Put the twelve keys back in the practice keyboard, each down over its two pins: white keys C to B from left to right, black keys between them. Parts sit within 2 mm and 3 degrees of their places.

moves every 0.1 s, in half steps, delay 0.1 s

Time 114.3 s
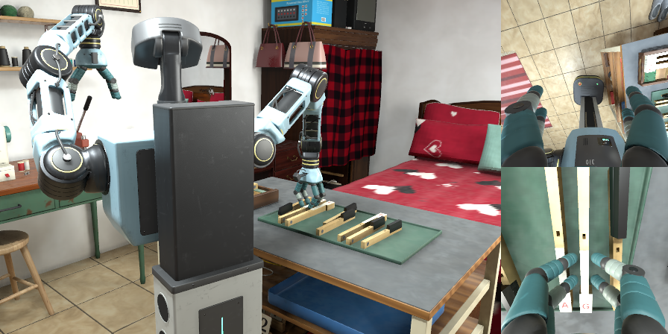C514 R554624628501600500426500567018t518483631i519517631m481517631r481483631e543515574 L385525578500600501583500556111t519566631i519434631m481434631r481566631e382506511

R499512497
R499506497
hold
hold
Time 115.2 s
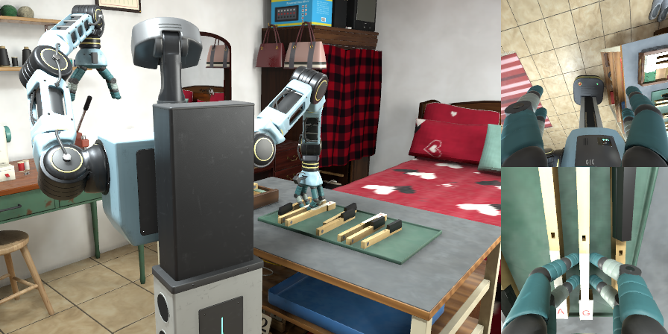C514 R554626628500600500426500567010t518487632i519513632m481513632r481487632e543516575 L385525578500600501583500556111t519566631i519434631m481434631r481566631e382506511

Rt500505498i500492497m500492497r500508497
Rt500510495i500485493m500485493r500515493
Rt500514494i500480490m500480490r500519490
Rt500512494
hold
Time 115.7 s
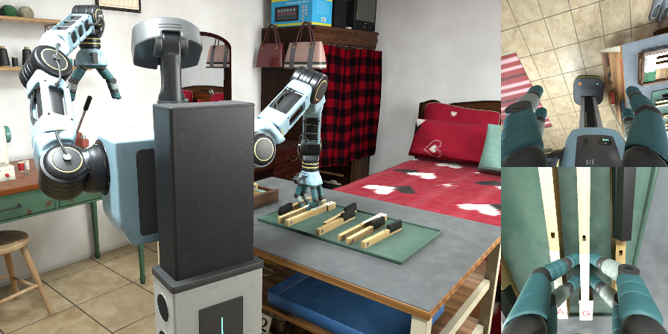C514 R554626628500600500426500567007t518489631i519512631m481512631r481489631e543516575 L385525578500600500583500556111t519566631i519434631m481434631r481566631e382506511

hold
hold
R499496497
R499494497
R499490497
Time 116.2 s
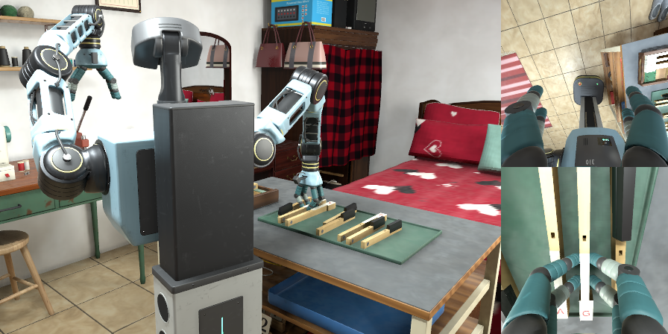C514 R554626628500600500426500567007t518489630i519512631m481512631r481489630e543516575 L385525578500600500583500556111t519566631i519434631m481434631r481566631e382506511

R498486496
R498480496
R498478496
R499474497
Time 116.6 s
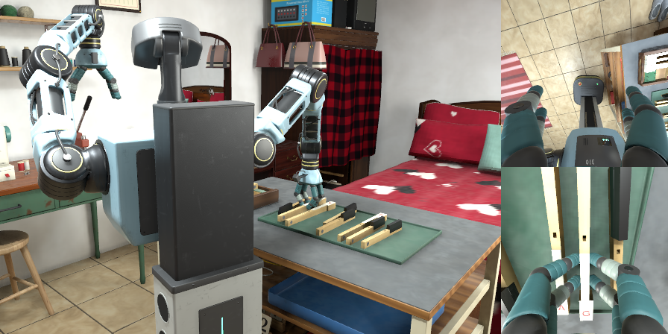C514 R554624628501600501426500567007t518489630i519512631m481512631r481489630e543515574 L385525578500600500583500556111t519566631i519434631m481434631r481566631e382506511

R499472497
R499470497
R497466498
R493458500500494500500
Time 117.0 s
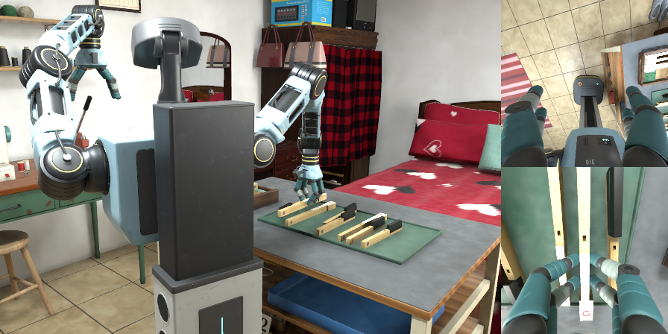C514 R554619628501600501426500567007t518489630i519512631m481512631r481489630e542512572 L385525578500600500583500556111t519566631i519434631m481434631r481566631e382506511

R489450505500488500500
R480448511500478500500
R474452516499470502500e502494489
R466460518499462502500e512502489
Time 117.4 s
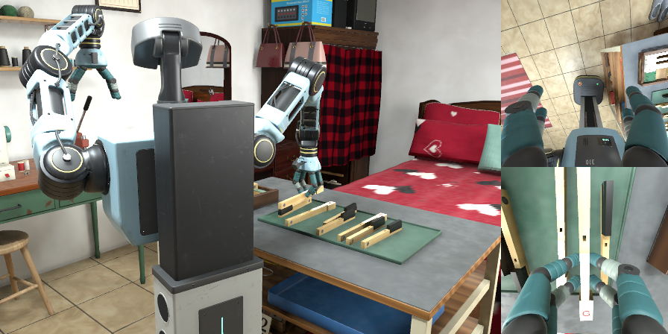C514 R552612629501600501421500561007t518489630i519512631m481512631r481489630e541510570 L385525578500600500583500556111t519566631i519434631m481434631r481566631e382506511

R461466517500456500500e520510489
R463470515500452500500
R465472512500452500500
R468476512500452500500
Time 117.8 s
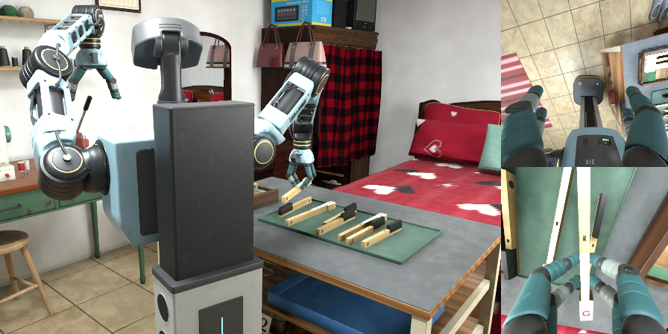C514 R546606632500600500408500540007t518489630i519512631m481512631r481489630e543510568 L385525578500600500583500556111t519566631i519434631m481434631r481566631e382506511

R468480512500452500500
R467484513500452500500
R467486513500452500500
R465488512500452500500t500511496i500480490r500517492
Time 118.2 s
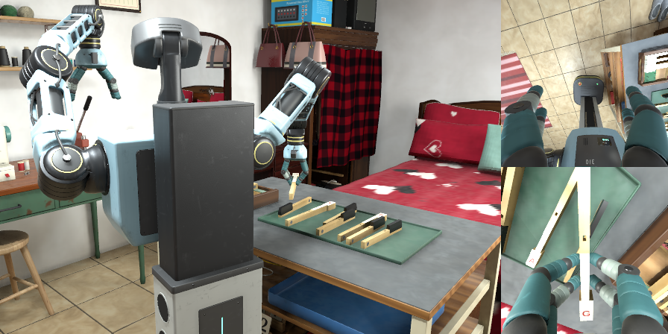C514 R540603635501600500401500513007t518489630i519512631m481512631r481489630e543511568 L385525578500600501583500556111t519566631i519434631m481434631r481566631e382507511

R466488511500452500500
R465490508499452502500
R467492509499452502500
R464494509499452502500
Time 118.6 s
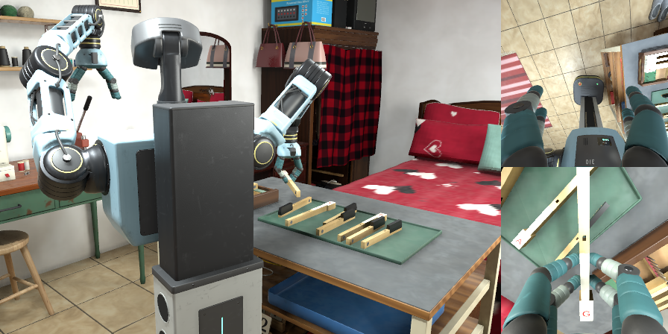C514 R535602637500600500401500486007t518489631i519512631m481512631r481489630e544512569 L385525578500600501583500556111t519566631i519434631m481434631r481566631e382507511

R464496509502452501500
R464496509502452501500
R465498508502454501500
R464498509500454500500
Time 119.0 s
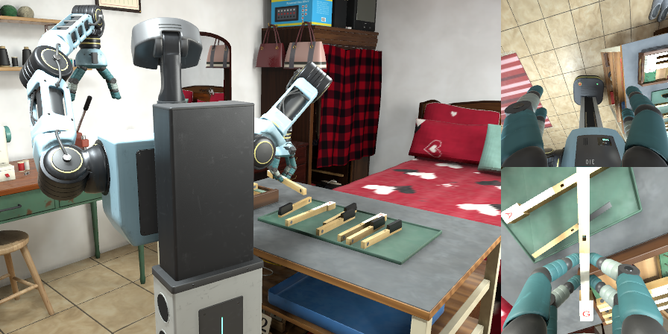C514 R528602639500600500410500456007t518489631i519512631m481512631r481489630e545515571 L385525578500600501583500556111t519566631i519434631m481434631r481566631e382506511

R463500508500452500500
R462500506500452500500
R463498504500452500500
R462496503502452501500
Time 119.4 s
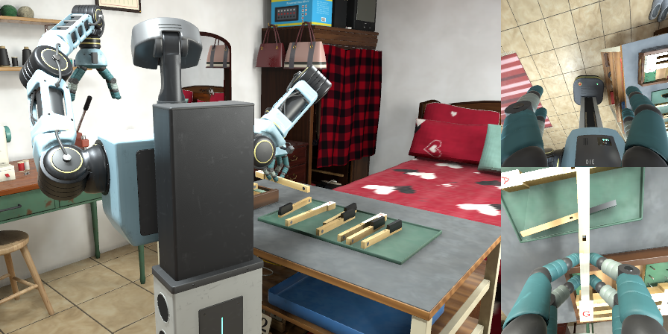C514 R522602641500600500425500434007t518489631i519512631m481512631r481489630e545517574 L385525578500600501583500556111t519566631i519434631m481434631r481566631e382506511

R460494502502452501500
R460496499500452500500
R461496497500452500500
R461498497500452500500
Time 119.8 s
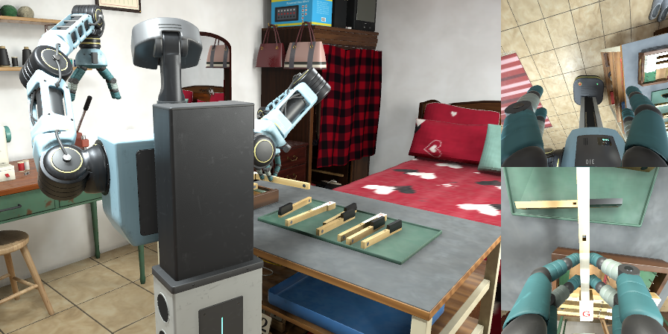C514 R517601641500600500443500418007t518489631i519512631m481512631r481489630e545518575 L385525578500600501583500556111t519566631i519434631m481434631r481566631e382506511

R459498496499452502500
R459498496500452500500
R458498498500452500500
R458496498502452501500
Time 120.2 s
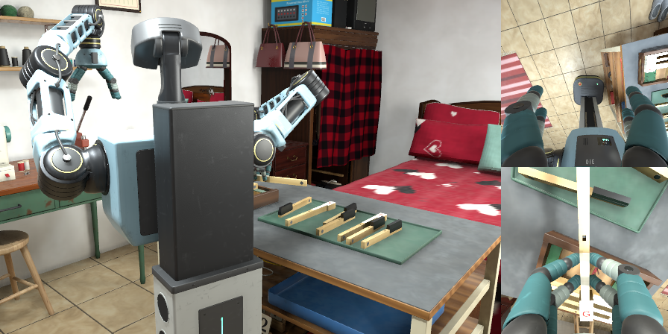C514 R509602641500600500471500404007t518489631i519512631m481512631r481489630e544520578 L385525578500600501583500556111t519566631i519434631m481434631r481566631e382506511

R458496498502452501500
R460498494502454501500
R461500493500454500500
R461500493500452500500
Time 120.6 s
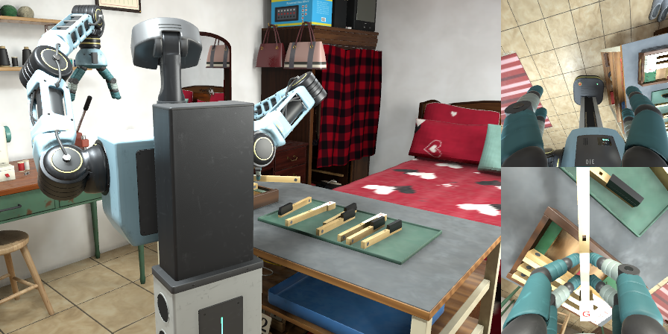C514 R503601641500600500495500400007t518489631i519512631m481512631r481489630e543521580 L385525578500600501583500556111t519566631i519434631m481434631r481566631e382506511

R461500493500452500500
R462500491499452502500
R464500489499452502500
R464500489499452502500
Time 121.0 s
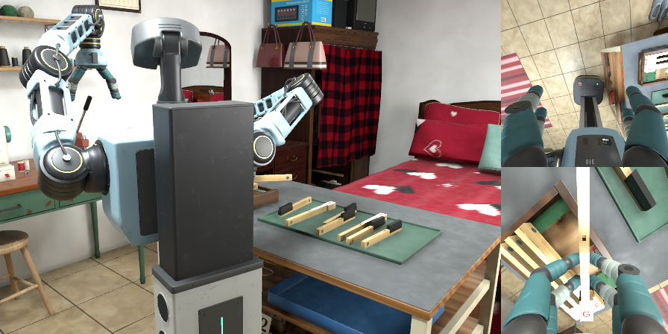C514 R497602641500600499522499403007t518489631i519512631m481512631r481489630e541522582 L385525578500600501583500556111t519566631i519434631m481434631r481566631e382506511

R464500489502452501500
R462502488502452501500
R460502487502452501500
R460504487500456500500
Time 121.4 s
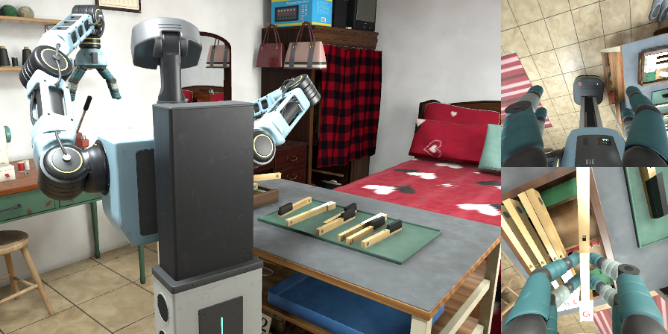C514 R490603639500600499551500414007t518489631i519512631m481512631r481489630e539523584 L385525578500600501583500556111t519566631i519434631m481434631r481566631e382506511

R460504487500460500500
R465510488500466500500
R469516488500472500500
R476524489502482501500
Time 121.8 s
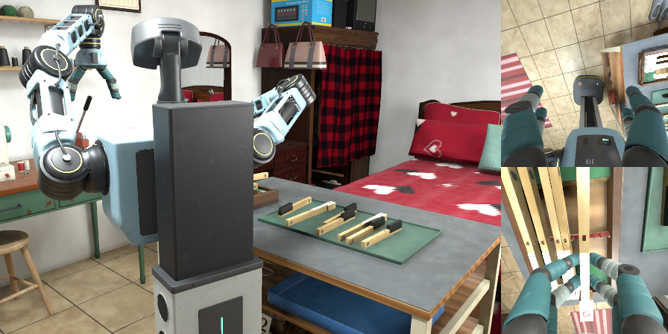C514 R485604638500600499567499426007t518489631i519512631m481512631r481489630e536523586 L385525578500600501583500556111t519566631i519434631m481434631r481566631e382506511

R485526490502490501500
R491520492
Rm500480490r500516493
hold
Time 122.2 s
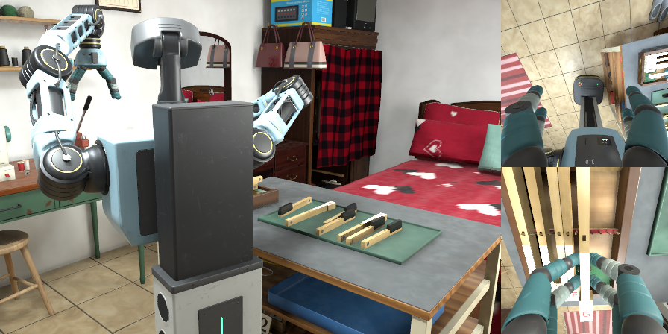C514 R482608636500600500571500430007t518489631i519512631m481512631r481489630e534524588 L385525578500600500583500556111t519566631i519434631m481434631r481566631e382506511

R499498497500500500500
hold
R499498497
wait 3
R499500497
R502502497
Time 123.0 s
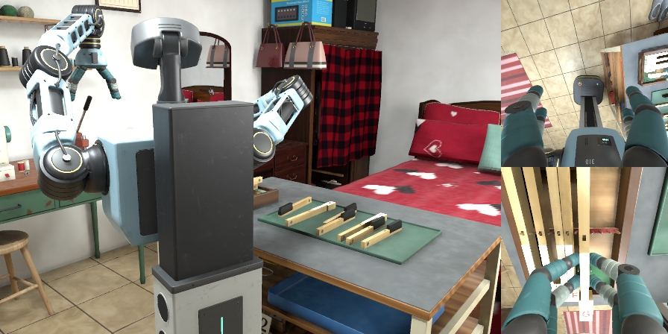C514 R482608636500600499571500430007t518489631i519512631m481512631r481489631e534524588 L385525578500600500583500556111t519566631i519434631m481434631r481566631e382506511

R502504497501498498500
R502504497
R499506497
R499506497
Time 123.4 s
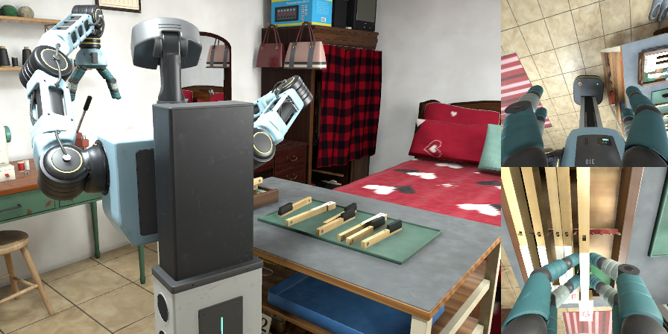C514 R482609636500600500572499430007t518489631i519512631m481512631r481489631e534524588 L385525578500600500583500556111t519566631i519434631m481434631r481566631e382506511

R499506497
R499504497
R499504497
R499506497
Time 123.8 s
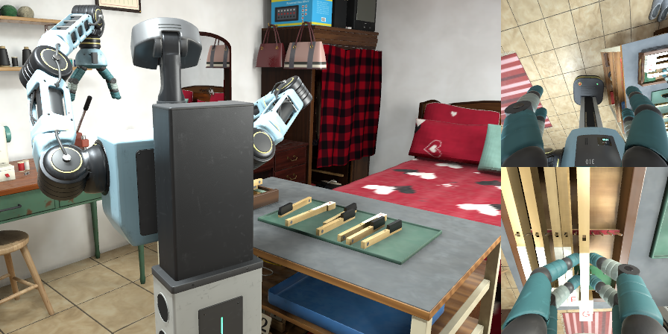C514 R482611636500600500572499431007t518489631i519512631m481512631r481489631e534525589 L385525578500600500583500556111t519566631i519434631m481434631r481566631e382506511

R498506499501500498500
R498506499
R498504499504500498500
R498504499504500498500
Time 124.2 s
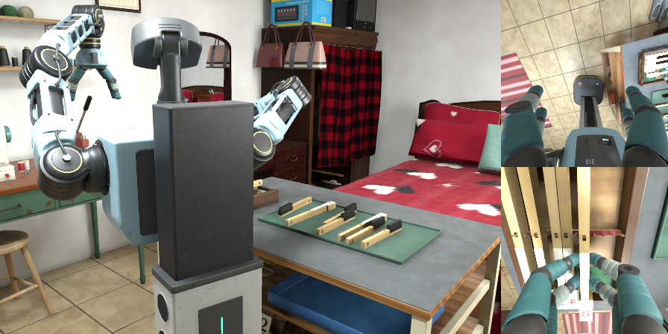C514 R482612637501600500572499431007t518489631i519512631m481512631r481489631e533525589 L385525578500600501583500556111t519566631i519434631m481434631r481566631e382506511

R501504498504500498500
R501506498502500497500
R501506498502500497500
R499506497504500498500
